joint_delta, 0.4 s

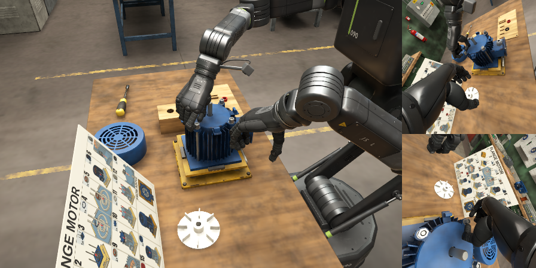R joints 85 0 -85 56 71 -54 5, 609 109 189, 10 -8 -99, 63 78 0, 10, tips 17 29 106, 17 65 108, 6 43 74, -10 40 66, -22 39 60. L joints 50 49 -24 95 82 -89 -28, 497 289 243, 0 0 -100, -57 82 0, 59, tips 15 -10 125, 21 -84 126, 4 -84 125, -13 -85 122, -28 -87 109. Torso joints 305. Base. Camera 720 756 702, -15 -76 -64, -98 20 -1

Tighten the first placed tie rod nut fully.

R496500494506485500527499t500500500i500500500m500500500r500500500l500500500 L500500500500500500500501t500500500m500500500r500500500 B500500500
